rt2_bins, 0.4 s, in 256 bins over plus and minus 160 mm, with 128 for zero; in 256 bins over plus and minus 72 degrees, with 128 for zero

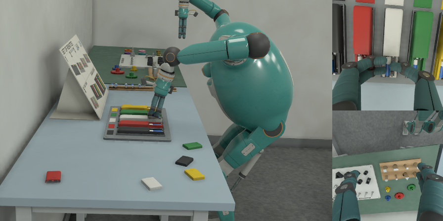R 283 -421 230, 0 0 -100, 0 100 0, 126, tips 0 -75 146, 12 74 147, -12 74 147. L 399 515 36, 28 2 -96, 9 -100 1, 4, tips 0 12 129, 12 -9 131, -12 -10 130. Base. Camera 347 2093 537, 0 -96 -29, -100 -2 6

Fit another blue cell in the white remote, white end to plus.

0 128 128 128 128 128 128 0 128 128 128 128 128 128 128 128 128 126 128 122 128 127 127 255 128 128 128 128 128 128 128 128 128 128 128 128
